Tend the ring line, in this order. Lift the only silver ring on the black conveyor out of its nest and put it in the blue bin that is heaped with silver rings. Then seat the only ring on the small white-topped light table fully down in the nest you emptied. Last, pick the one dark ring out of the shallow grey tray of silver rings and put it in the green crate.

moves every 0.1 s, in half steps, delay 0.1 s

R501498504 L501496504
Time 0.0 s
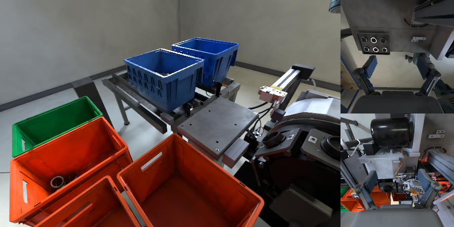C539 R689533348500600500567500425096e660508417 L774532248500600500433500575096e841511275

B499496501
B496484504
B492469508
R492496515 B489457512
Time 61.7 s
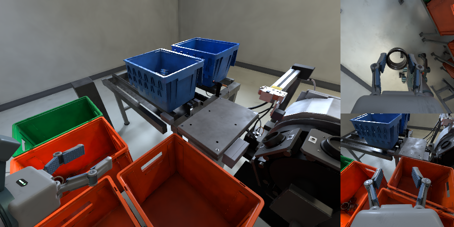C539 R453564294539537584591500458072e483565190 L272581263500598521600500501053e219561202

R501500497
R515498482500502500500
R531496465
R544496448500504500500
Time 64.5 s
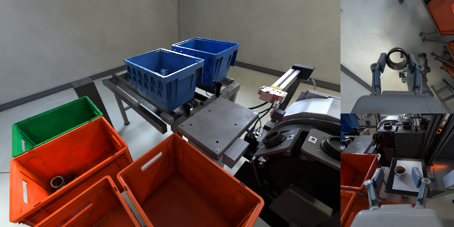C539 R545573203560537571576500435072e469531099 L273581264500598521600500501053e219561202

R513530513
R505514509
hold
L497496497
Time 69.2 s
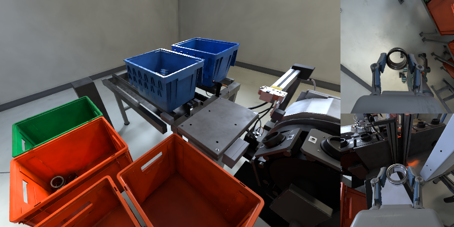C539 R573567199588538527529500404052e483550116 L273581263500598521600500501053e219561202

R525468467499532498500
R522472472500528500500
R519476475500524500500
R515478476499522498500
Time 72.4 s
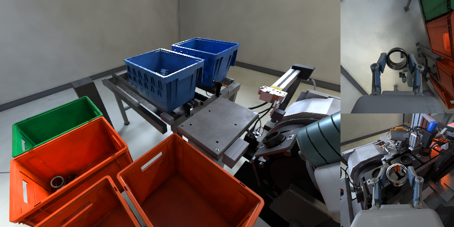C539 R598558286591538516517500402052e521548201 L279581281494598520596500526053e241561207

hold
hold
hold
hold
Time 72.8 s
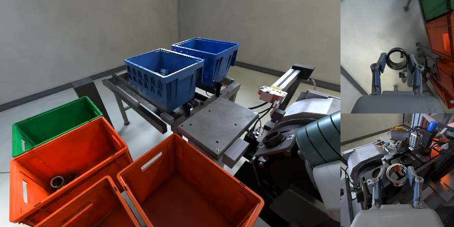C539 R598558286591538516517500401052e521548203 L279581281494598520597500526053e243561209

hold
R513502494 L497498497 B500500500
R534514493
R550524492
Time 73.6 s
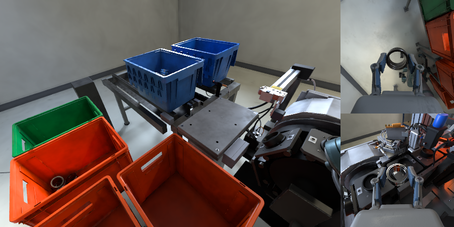C539 R611565285591538516517500401052e521548208 L279581281494598520597500526053e243561209

R561526488
R554518485
R546510485
R539506485
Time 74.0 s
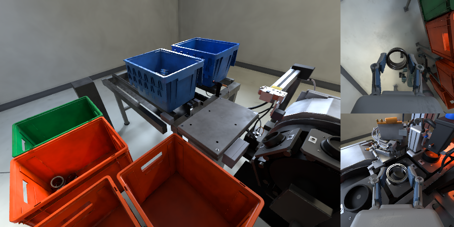C539 R627573283591538516517500402052e521549217 L279581281494598520597500526053e243561208

R532504488
R525500488
R518496490
R508494493
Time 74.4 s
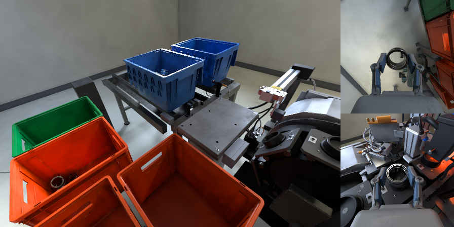C539 R635575281591538516517500402052e520550226 L279581281494598520597500526053e243561208

hold
hold
hold
hold
R495494497
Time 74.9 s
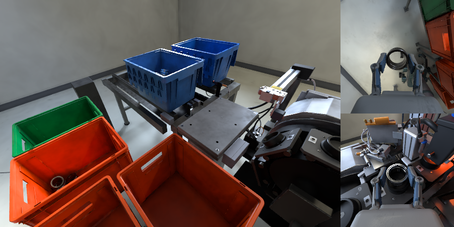C539 R637575281591538516517500402052e519550229 L279581281494598520597500526053e243561208

R492494496
hold
hold
L499496498
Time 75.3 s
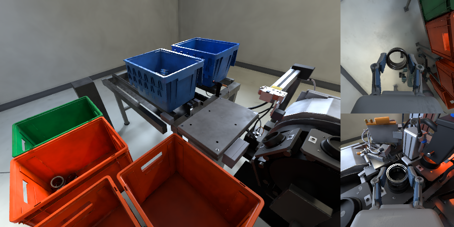C539 R636575281591538516517500402052e520550227 L279581281494598520597500526053e243561208

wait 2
R499498498
R500504500
R500510500
R499510498
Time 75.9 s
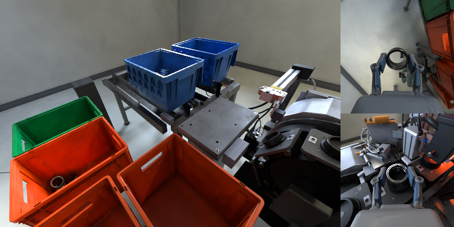C539 R636576281591538516517500402052e519550229 L279581281494598520597500526053e243561209

R496508495
R496508495
R496508495
R495504497
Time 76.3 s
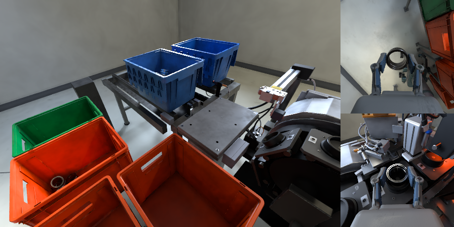C539 R637579281591538516517500402052e519551231 L279581281494598520597500526053e243561209

hold
hold
hold
R495498497500500500515
hold
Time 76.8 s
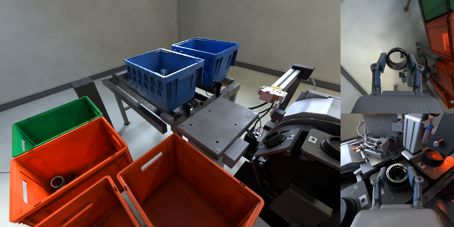C539 R637580281591537516517500402052e519551231 L279581281495598520597500526053e243561209

hold
hold
hold
hold
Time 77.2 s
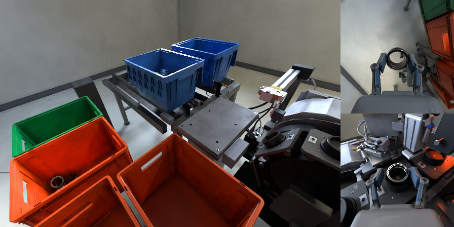C539 R637580281591537516517500402067e519551230 L279581281494598520597500526053e243561209

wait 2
R490496495
R475490493
R453482492e513496422
R434472492
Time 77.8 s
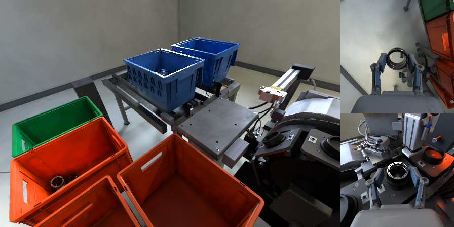C539 R634580281592537516517500401067e520550226 L279581281494598520597500526053e243561209

R425460495
R418448499
R411444499
R408448494500498500500e494492443
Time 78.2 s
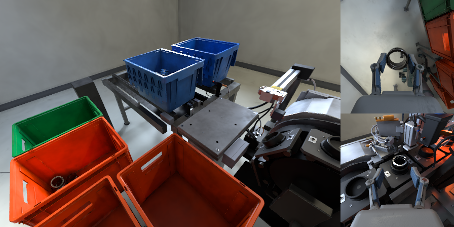C539 R616571280591537516517500402067e521548207 L279581281494598520597500526053e243561209

R406454489500494500500e494498443
R402458483501490502500e490496438
R400462478501488502500e486494437
R401466473500488500500e483494440
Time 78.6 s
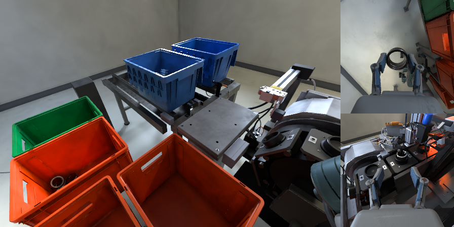C539 R595562277590537521523500403067e520547192 L279581281494598520597500526053e243560209

R402470477500488500500e482496445
R407472478501488502500e483494455
R415474479501490502500e486496463
R427478484498490501500e488498468
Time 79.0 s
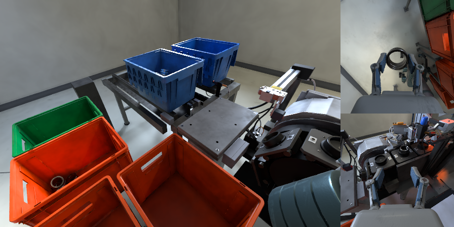C539 R575556272588537529531501405067e516545179 L279581281494598520597500526053e243561209

R437480487498492501500
R446482488500494500500
R461486491500496500500
R483492493
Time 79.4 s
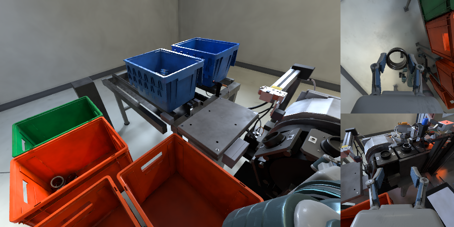C539 R562552270587537534536500407067e513545172 L279581281495598520597500526053e243561209

hold
R499496498
hold
R497496499
hold
R500496500
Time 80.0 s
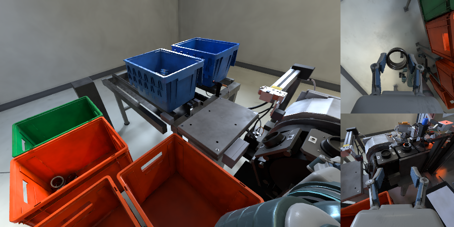C539 R561552270586537534537500407067e513545172 L279581281495598520597500526053e243561209

hold
hold
R499498496
hold
B500501500
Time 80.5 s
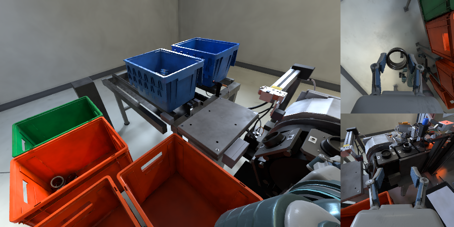C539 R561552270586537534537500407067e513545172 L279581281494598520597500526053e243561209

B496507499
B490519497
B485533496
B480544495
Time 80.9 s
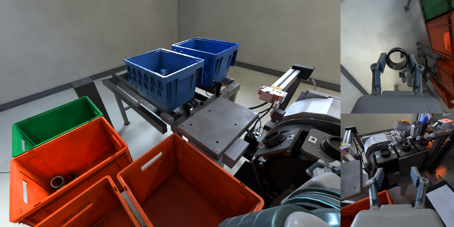C539 R560554267586538533536500407067e510545168 L278581280494598520597501526053e240561206

B476550493
B475552493
B477548493
B480541494
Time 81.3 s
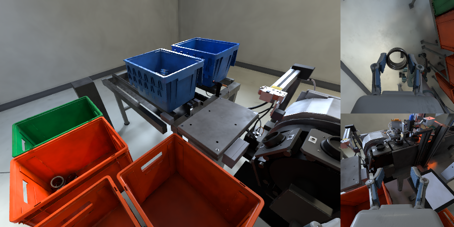C539 R541551248587537532535500406067e491544151 L260581265495598520597500524053e222561193

B484531496
B490519498
B497508498
B505506491
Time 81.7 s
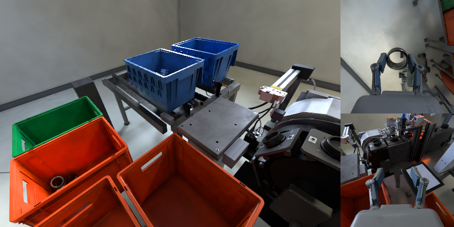C539 R529551235588537531533500406067e479545140 L249581257496598521597499523053e211561186

B512513478
B519524465
B526533453
B532539443
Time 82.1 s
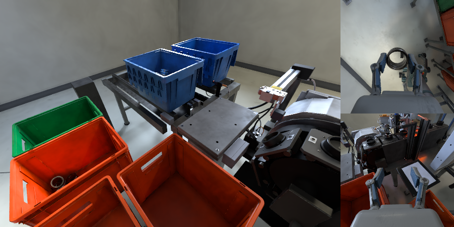C539 R532554228589538525527500404067e472545135 L252580267496598521599501516053e207561199

B537542435
B540544430
B542545426
R506502498501500502500 B543545426
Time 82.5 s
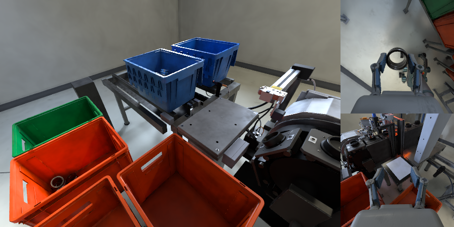C539 R519551204593537508509500400067e445545124 L252581296501598521600500497053e197561236

B541544429
B538541434
B533537441
B527532450
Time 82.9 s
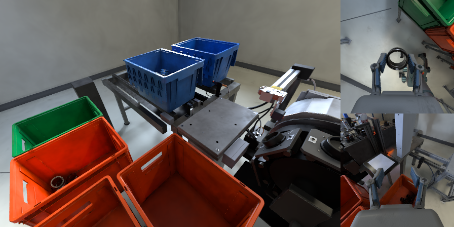C539 R506552183592537490489500401067e415545118 L263581324505598520598500478053e198561282

B521525462
B514516475
B506507488
B504505492
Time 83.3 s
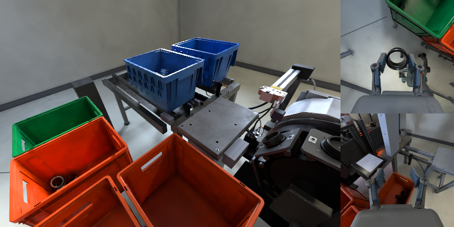C539 R493551169590537477475500403067e397545117 L273581344508598519593500464053e202561307

B508511483
B515521468
B521530455
B527537444
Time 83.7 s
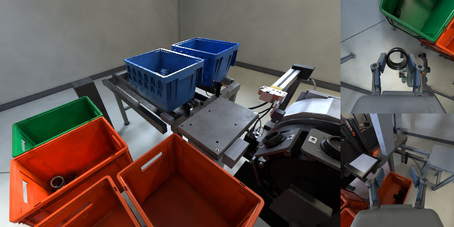C539 R490554161588538472469500405067e390545117 L280580349508598520591501459053e205561317

B532541436
B535543431
B536542429
B535541430
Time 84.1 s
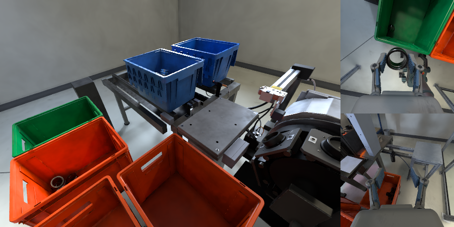C539 R467551146581537455452500412067e361545121 L296581371512598517582500442053e217561352

B532538435
B528534444
B523528454
B516521467
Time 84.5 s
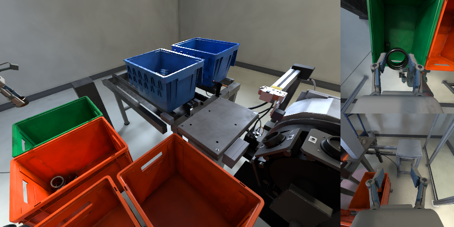C539 R443552134571537440436500423067e335545129 L320581387515598514569500427053e240561384

B508512481
hold
hold
hold
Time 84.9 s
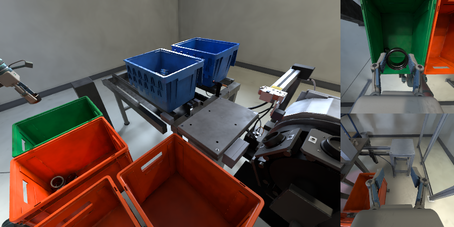C539 R434551131567537436431500428067e326545133 L328582392516598513564500423053e249561394

hold
hold
hold
hold
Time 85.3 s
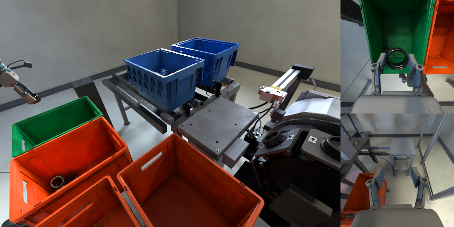C539 R435552130567538436431500428067e326545133 L329581391516598513564500423053e248561394

hold
hold
hold
Le494482502
Le486464502
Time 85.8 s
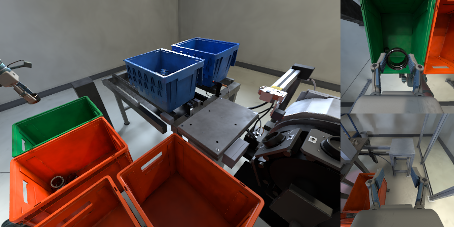C539 R435552130567538436431500428067e326545133 L329581391516598513564500423053e248561394

Le482456502
Le485456501
Le487458500
Le491462499
